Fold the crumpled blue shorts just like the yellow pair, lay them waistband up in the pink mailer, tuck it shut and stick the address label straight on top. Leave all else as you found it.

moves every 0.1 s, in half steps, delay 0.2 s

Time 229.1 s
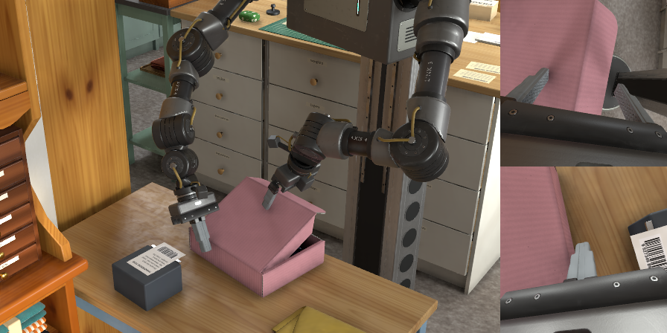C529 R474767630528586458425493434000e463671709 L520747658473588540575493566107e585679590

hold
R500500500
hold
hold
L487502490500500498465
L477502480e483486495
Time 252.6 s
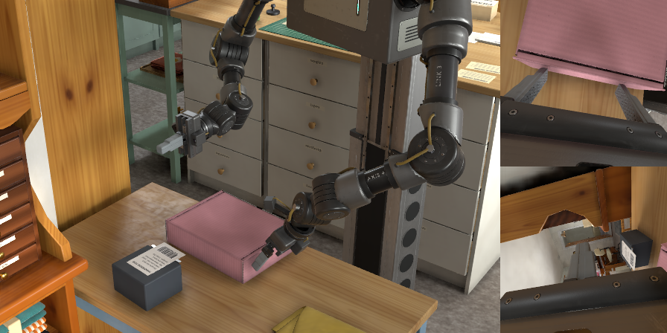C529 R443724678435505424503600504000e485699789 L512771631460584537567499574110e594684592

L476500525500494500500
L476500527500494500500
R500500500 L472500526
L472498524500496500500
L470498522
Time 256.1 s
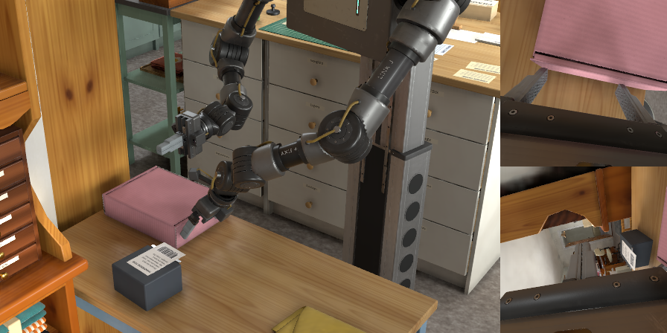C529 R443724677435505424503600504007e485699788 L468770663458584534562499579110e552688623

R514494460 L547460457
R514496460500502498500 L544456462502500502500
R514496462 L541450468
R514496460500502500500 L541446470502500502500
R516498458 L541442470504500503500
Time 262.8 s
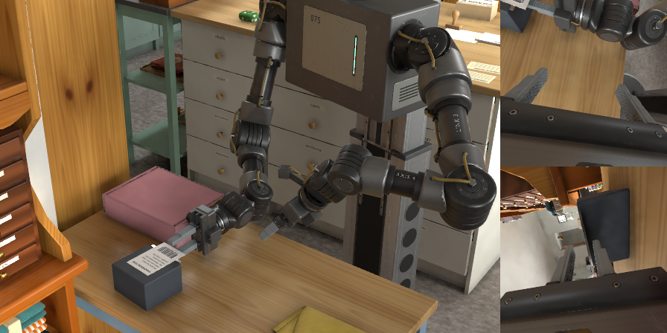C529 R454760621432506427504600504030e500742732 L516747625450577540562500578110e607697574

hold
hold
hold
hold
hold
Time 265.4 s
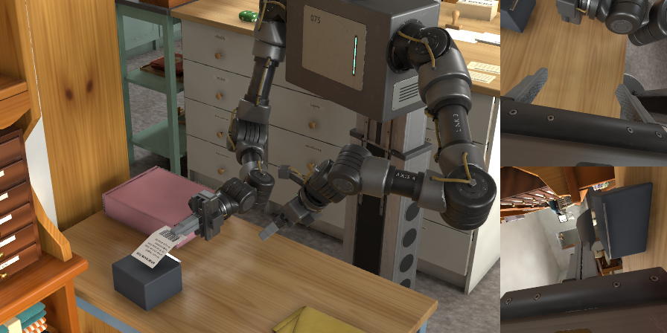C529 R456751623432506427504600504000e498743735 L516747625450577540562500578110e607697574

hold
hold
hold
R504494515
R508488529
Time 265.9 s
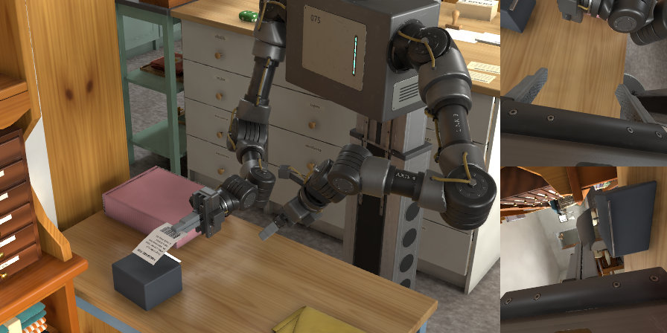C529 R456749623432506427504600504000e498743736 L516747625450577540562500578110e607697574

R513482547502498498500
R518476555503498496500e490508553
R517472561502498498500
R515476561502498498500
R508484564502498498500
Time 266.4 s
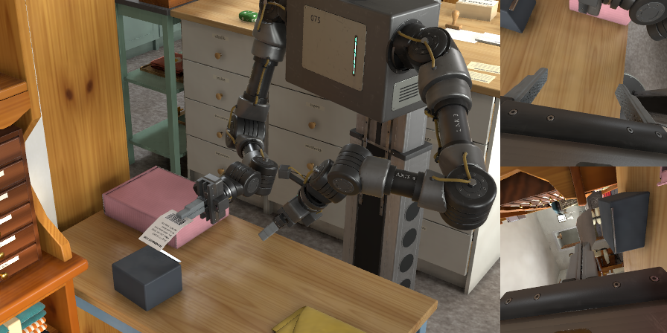C529 R459745634433508426506600505000e497744744 L516747626450577540562500578110e607697574

R502494567502498498500
R497498570
R495502570500498500500e481492572
R496504568500498498500e477486571
R492504568502498498500e479484572
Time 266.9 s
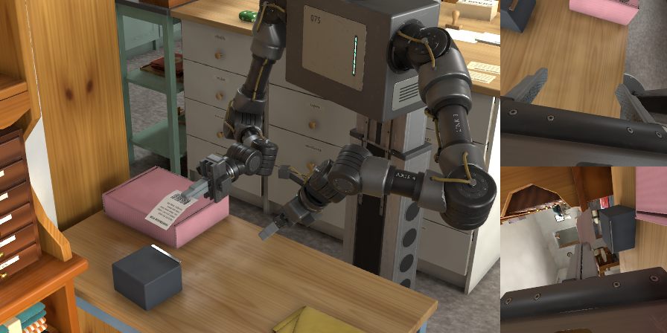C529 R460742651434510425507599508000e495745761 L516747625450577540562500578110e607697574

R494504568502498498500
R494504568502498500500
R495504570502498500500
R493502570500498498500
R494502568500496498500
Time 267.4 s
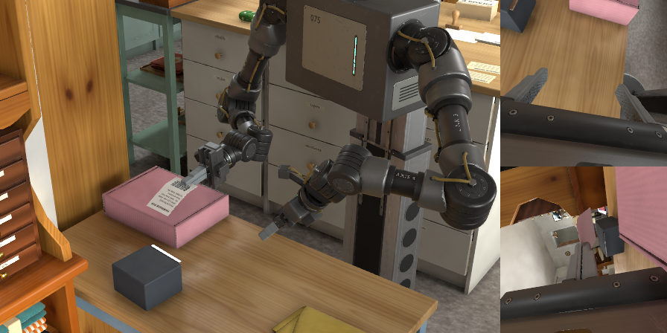C529 R458743669436512424508599510000e490741780 L516747625450577540562500578110e607697574

R492506568
R488508565502498500500e476460563
R483512560500498500500
R474522553500498500500
R467530546500498500500
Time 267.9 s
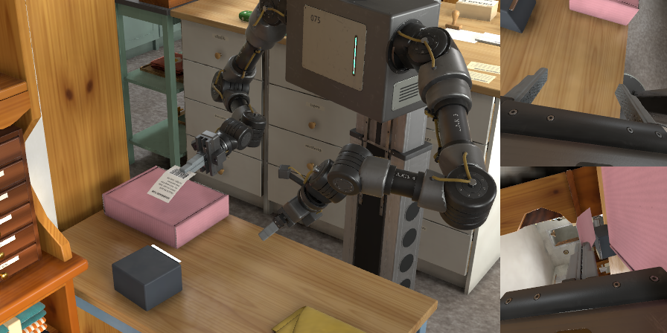C529 R456745687439514422509599511000e485732800 L516747626450577540562500578110e607697574

R471528534500498500500
R480522525
R490512515
hold
hold
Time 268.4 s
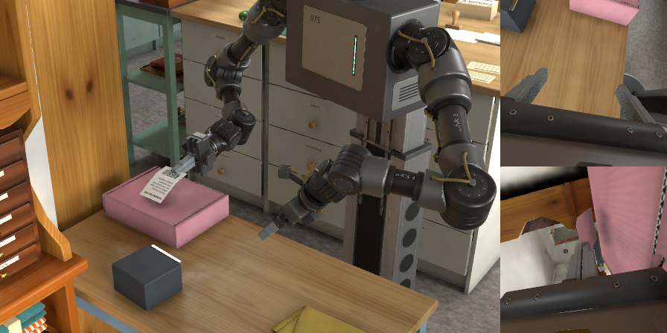C529 R449751697440514421509599511000e479723809 L516747625450577540562500578110e607697574

hold
R500500500 L489498508500500500460
R500502500 L475498518500500498460
R500504500 L459498530498500498460
R498506502500498500500 L450498537498498498460
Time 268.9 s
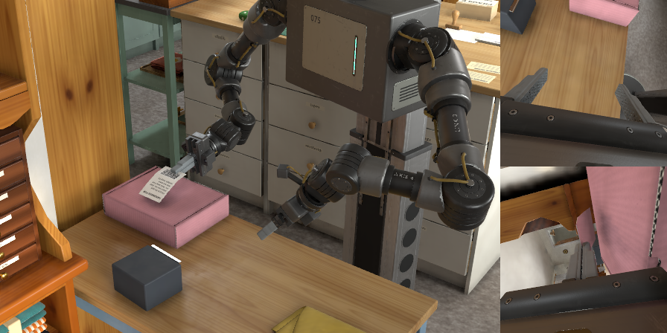C529 R449751697440514421509599511000e479723809 L515746626450577540562500578104e606697574

R500506502 L445498540498498498460
R500504500 L447498541498500498460
R502506500 L445498542498500500460
R502506500 L445498540498500500460
R502506500 L445496540498500498465
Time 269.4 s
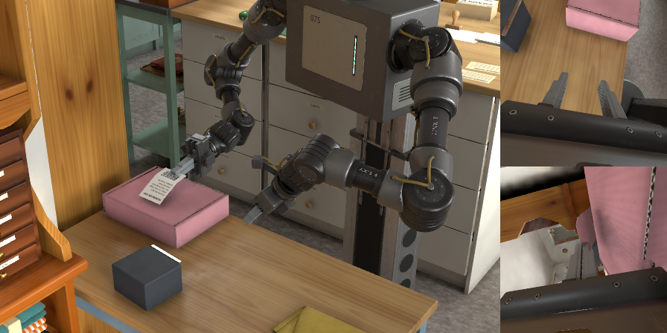C529 R449753697440514421508599511000e479723810 L501746636451578539562499579042e588701577

R502504502 L445496542
R500504502 L445496540
R500506502 L446498538498498500500
R502506500 L445496540
R502506500 L445496542498500498500
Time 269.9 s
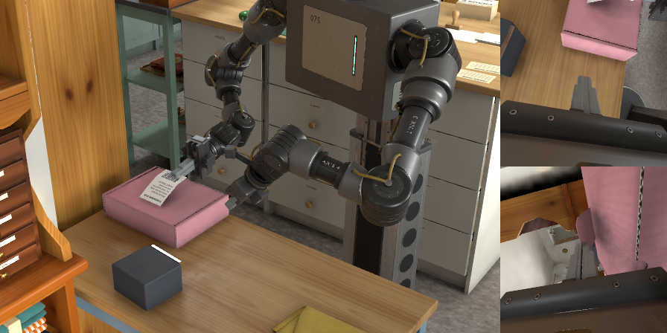C529 R449754698440514421508599511000e480723810 L486745647452579538562499579000e569702584

L447502541
R500504502502500498500 L450508539
R502506502 L449514541
L449518545
R502506502 L449520543
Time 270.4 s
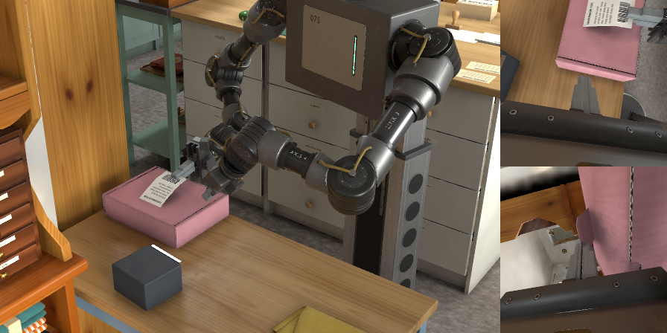C529 R449756698440515421509599512000e480723809 L472746658453580538562499579000e553702594

R502506502502500498500 L451520543
L449518543
R500504500 L449516541e459492544
R500506502 L447516541
R502506502502500498500 L447516543
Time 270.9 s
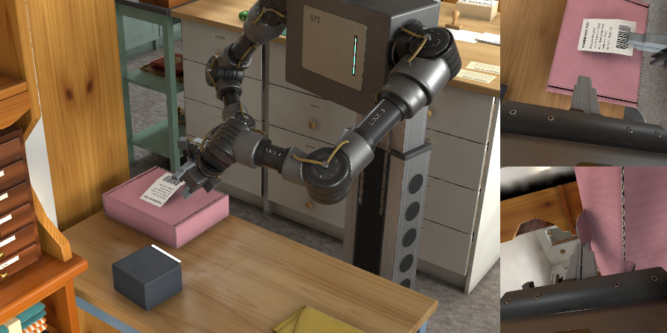C529 R450757698441516421510599513000e480723810 L458751669453580538562499579000e542703606

R504506503 L449518543
R502508502502500498500 L449518541
R502510502503500496500 L452524539
R502510500503500496500 L454528538
R502510500502500498500 L463524531
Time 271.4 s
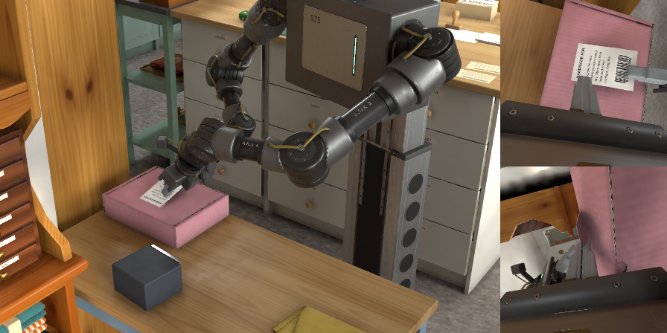C529 R450759699441519422511598515000e481723810 L444757680453580538562499579000e531700621

R502508502502500498500 L472514522
L486508510
L495502503
R500500498
hold
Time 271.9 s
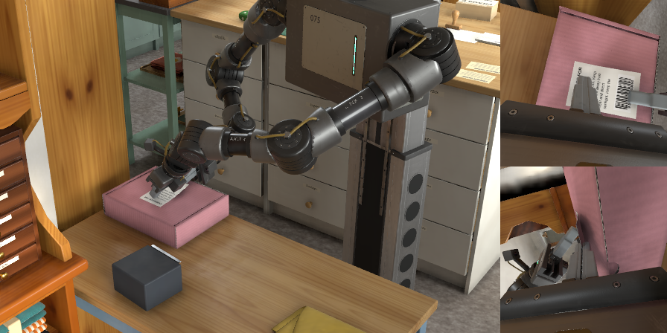C529 R450761699441521422513598516000e481723810 L436761686453580537561499579000e525699633

hold
L500502500
L500504500
L500506500
L500506500
L500506500
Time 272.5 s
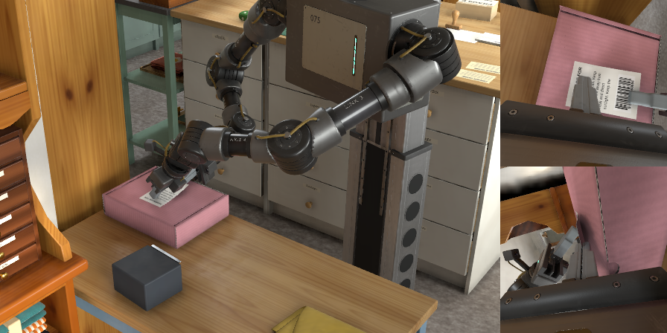C529 R450761699441521422513598516000e480723810 L436762686453580537561499579000e525699633

L498506500
L498508500
L500500500
hold
hold
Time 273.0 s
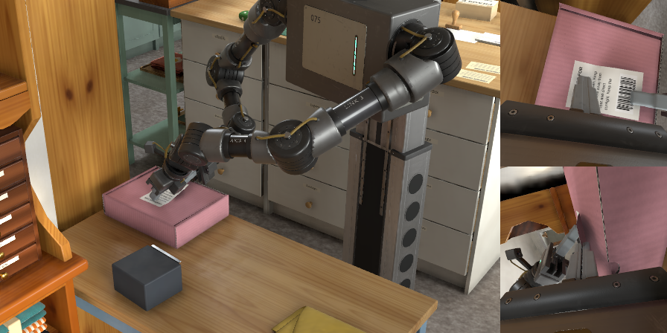C529 R450761699441521422513598516000e480723810 L436763686453580537561499579000e525699633

hold
hold
hold
hold
L500502500
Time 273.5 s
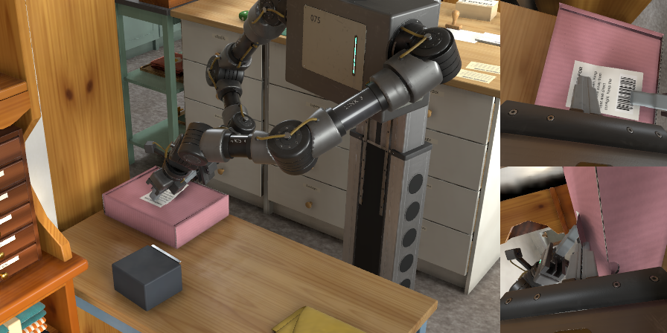C529 R450761699441521422513598516000e481723810 L436763686453580537561499579000e525699633

hold
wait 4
R500498500500500500514
R500494500500500500509
R500494500
R500496500
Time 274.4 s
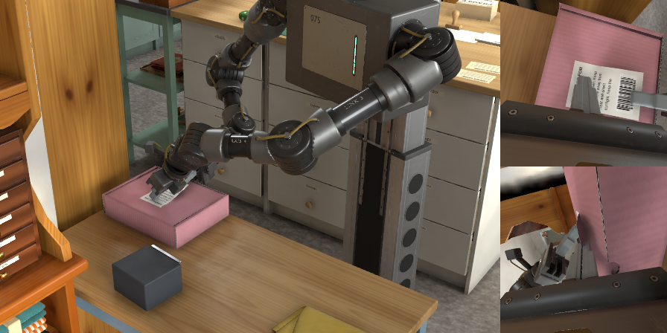C529 R450761699441521422513598517000e480723810 L436763686453580537561499579000e525699633

hold
hold
R504498503
R505498507
R508496511
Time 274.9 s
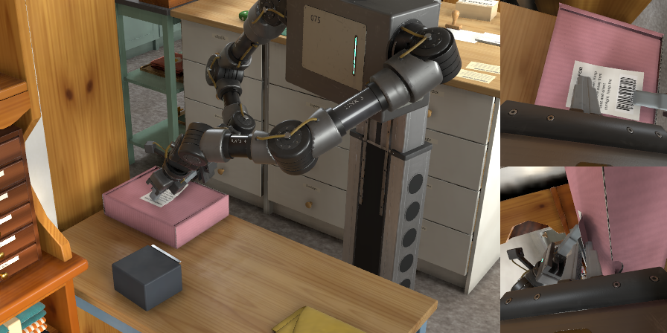C529 R450760699441521422513598516009e480723810 L436763686453580537561499579000e525699633

R510494516
R512494516
R512496516
R512496514
R512496514
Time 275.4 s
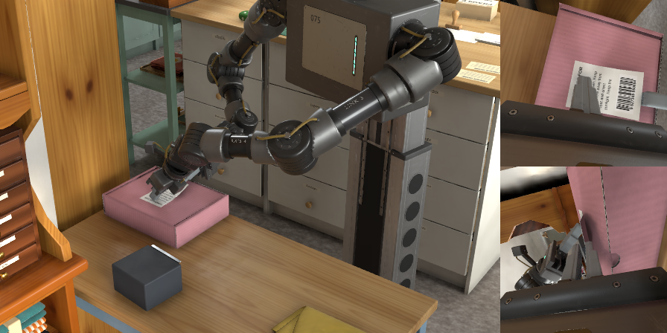C529 R452759702441521422513598517009e481721813 L436763686453580537561499579000e525699633

R510498512
R507498509
R503500505
hold
hold
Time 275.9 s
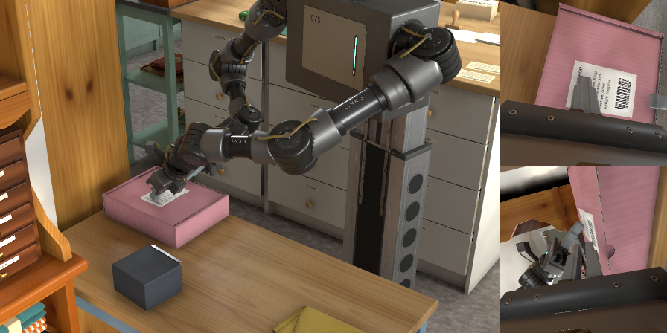C529 R455758706441521422513598516009e483720816 L436763686453580537561499579000e525699633

hold
L500504500
L500506500
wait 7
R501500504 L500500500
R505500509502500498500 L500494500
R508498511 L505490507
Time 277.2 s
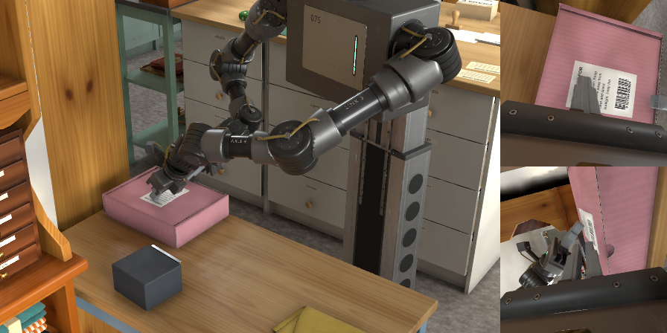C529 R455758706441521422513598516009e483720816 L436763686453580537561499579000e525700633

R508496511 L512490516
R508496511 L521494523
R506498511502500498500 L524500528
R506500511 L522504526
R506500511502500498500 L517508519
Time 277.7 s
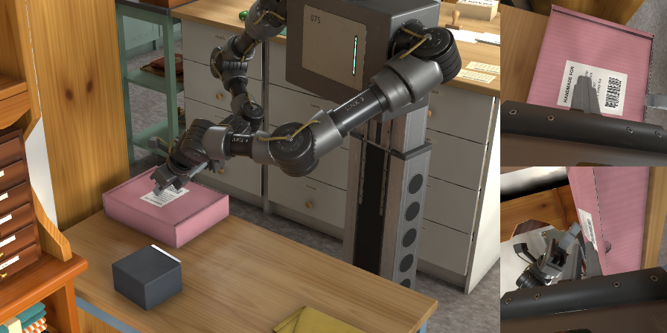C529 R457757709441522422514597518009e483718818 L439761690453580537561499579000e526700633

R506500511 L509510509
R506498511502500498500 L504510503
R508498511 L500508502
R508500511502502498500 L500506500
R508500511
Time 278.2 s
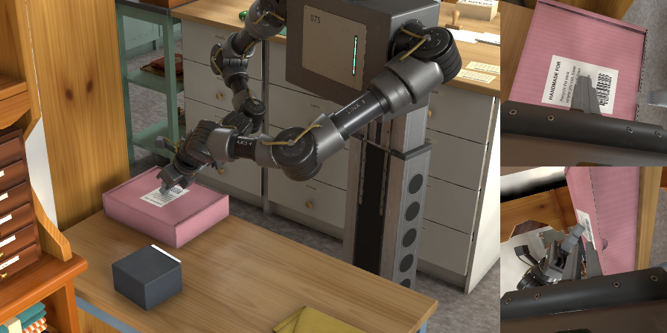C529 R459757712442525423515597520009e484716820 L442763693453580537561499579000e527704633

R508500511502500498500 L500506500
R506500511
R507500509
R505500509500500498500
R503500509
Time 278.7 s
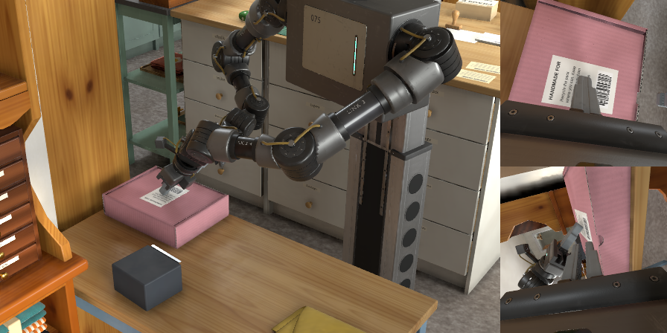C529 R461757715442527423516596521009e485715822 L442763693452580537561500579000e527704633

hold
hold
hold
R500504500502500500500 L500500500
R500508500 L502496502
R500512500502500498500 L505490509
